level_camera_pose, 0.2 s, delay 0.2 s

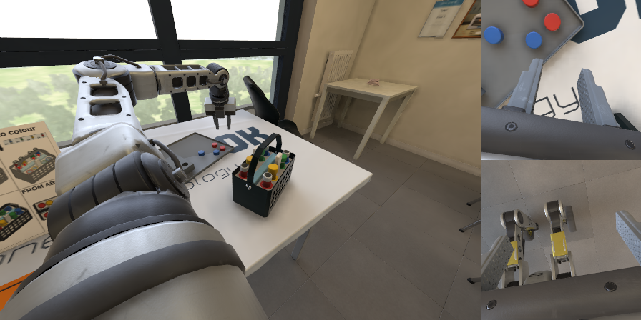R 369 145 -91, 0 100 0, 53 0 -85, 110. L -72 279 629, 1 95 31, 100 -1 -1, 38. Base. Head 58 36. Camera 1192, 0 59 81, 100 0 0
R592536227500600500553500415110 L482570407501595531600499499038 B500500500 E500500

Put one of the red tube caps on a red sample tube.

L471581424501595532600499499038
